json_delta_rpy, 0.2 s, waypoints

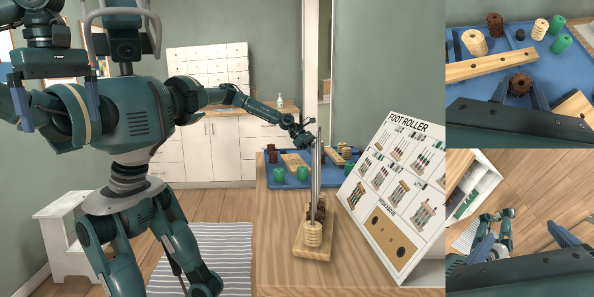R 259 -326 345, 0 0 -100, 0 -100 0, 110. L 420 624 37, 73 -2 -68, -3 -100 0, 40. Base. Camera 807 -593 408, -57 78 -25, 81 58 -7

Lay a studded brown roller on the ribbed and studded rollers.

{"left": {"position": {"x": -0.1, "y": -0.5, "z": 11.0}, "rotation": {"roll": 0.0, "pitch": 0.0, "yaw": 0.1}, "grip": 0.28}, "base": {"forward": 0.0, "left": -0.1, "turn_left": 0.0}}
